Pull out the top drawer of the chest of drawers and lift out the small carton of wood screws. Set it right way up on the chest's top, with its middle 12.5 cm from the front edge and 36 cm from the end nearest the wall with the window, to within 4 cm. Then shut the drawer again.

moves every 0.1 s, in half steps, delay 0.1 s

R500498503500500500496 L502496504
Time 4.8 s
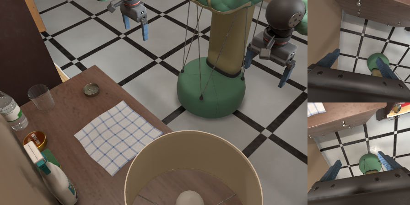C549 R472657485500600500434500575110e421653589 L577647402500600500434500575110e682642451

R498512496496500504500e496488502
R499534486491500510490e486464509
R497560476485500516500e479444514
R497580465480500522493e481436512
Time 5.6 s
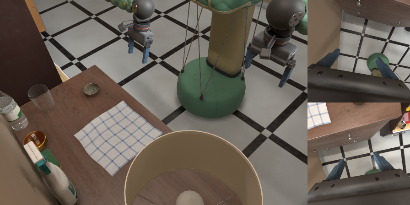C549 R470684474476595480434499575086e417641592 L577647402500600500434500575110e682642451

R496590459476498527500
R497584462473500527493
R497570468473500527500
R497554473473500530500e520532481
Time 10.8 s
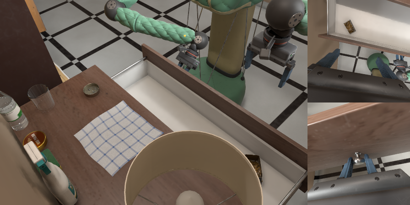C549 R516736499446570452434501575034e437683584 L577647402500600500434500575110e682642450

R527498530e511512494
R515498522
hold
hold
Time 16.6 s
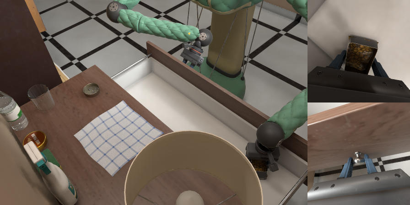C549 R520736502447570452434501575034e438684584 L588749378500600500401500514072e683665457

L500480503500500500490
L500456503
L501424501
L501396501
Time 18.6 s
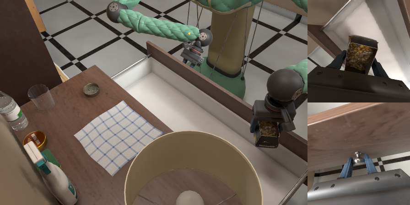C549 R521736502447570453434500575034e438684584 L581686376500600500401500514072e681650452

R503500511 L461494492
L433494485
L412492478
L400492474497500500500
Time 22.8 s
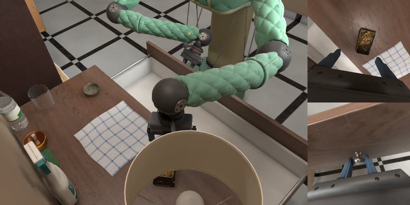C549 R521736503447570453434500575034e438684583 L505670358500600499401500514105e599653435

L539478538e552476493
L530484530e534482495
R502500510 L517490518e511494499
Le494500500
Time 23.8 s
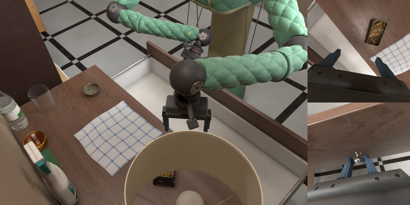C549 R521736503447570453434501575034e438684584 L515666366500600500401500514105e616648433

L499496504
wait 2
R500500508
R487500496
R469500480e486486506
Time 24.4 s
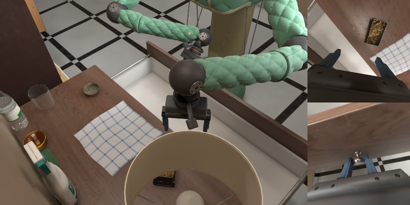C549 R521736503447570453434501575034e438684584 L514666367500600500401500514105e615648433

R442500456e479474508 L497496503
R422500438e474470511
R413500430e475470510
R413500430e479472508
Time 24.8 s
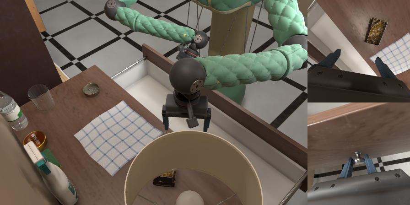C549 R513736496448571453434500575034e435680585 L514665367500600500401500514105e615648433

R413500430e482472505
R414500431e486476504
R413500430e489480501
R414500431e493480496 L500496503
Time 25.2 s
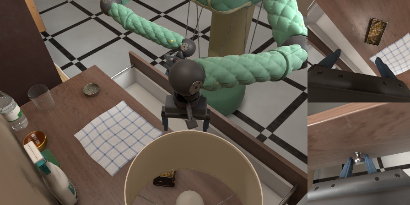C549 R496736481448571453433500575034e430674587 L514666367500600500401500514105e615648433

R414500431e495482493
R414500431e500486492
R414498431e504488487
R419498435e506490484
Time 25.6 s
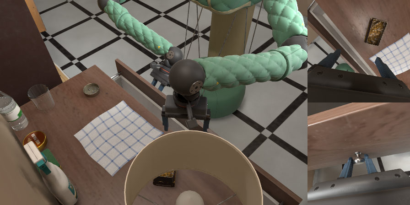C549 R480736467448571453433500574034e429670586 L514666367500600500401500514105e615648433

R425498440e509490481
R434498448e510494482
R447498460e512500484
R456498468e512502484
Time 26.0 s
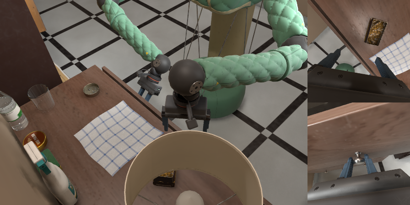C549 R466736454448571453433500574034e429666584 L514666367500600500401500514105e615648433

R462498474e512502484
R465498476e512502484
R468498479e512502484
R471498482 L500496503
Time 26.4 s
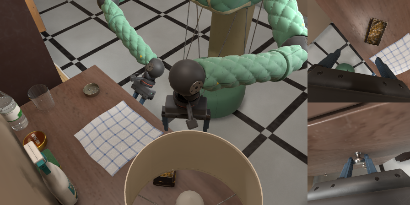C549 R459736449448571453433500574034e429666583 L514666367500600500401500514105e615648433

R481498488
hold
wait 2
R491498498
R496498502499502501536
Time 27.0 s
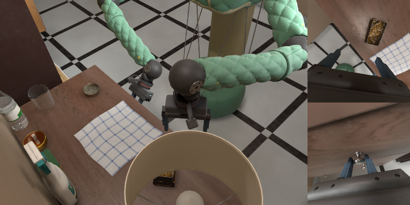C549 R457736447448571453433500575034e430665582 L514666367500600500401500514105e615648433

hold
R497498503
R497498503
R500496503499500501500
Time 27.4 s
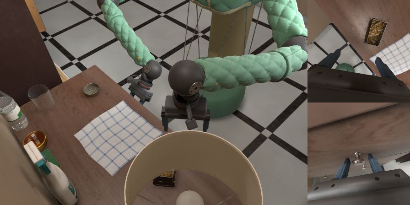C549 R457736447447571454434500575064e430666582 L514666366500600500401500514105e615648433

hold
R504494504 L500496503
R515478513
R527460527e496488499
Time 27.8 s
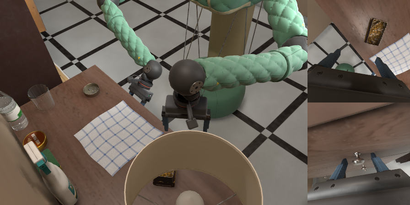C549 R457736447447571453434500575070e429665583 L514666367500600500401500514105e615648433

R540440539e490478502
R549430547e489480506
R549432544e493482502
R543442539e496484499
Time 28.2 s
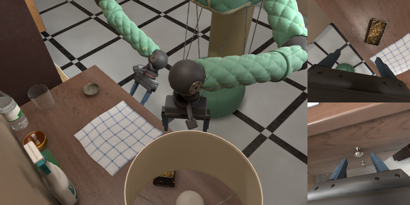C549 R465725454447570453434500575070e426661584 L514666367500600500401500514105e615648433

R531456528e500488494
R521468522 L500496503
R511484512
hold
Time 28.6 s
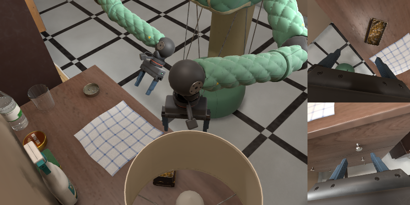C549 R472716460447571453434500575070e425657585 L514666366500600500401500514105e615648433

hold
R500496503
hold
hold
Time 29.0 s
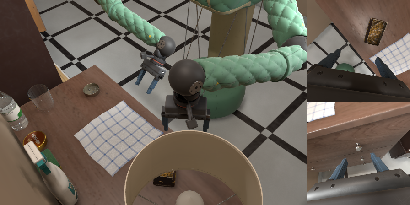C549 R473715461447571453434500575070e425657585 L514666367500600500401500514105e615648433

hold
hold
hold
hold
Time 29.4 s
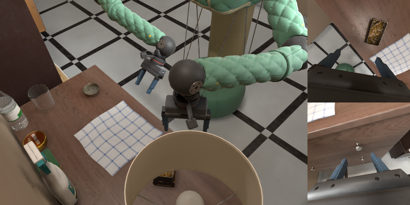C549 R473715461447571453434500575070e425657585 L514666367500600500401500514105e615648433

done
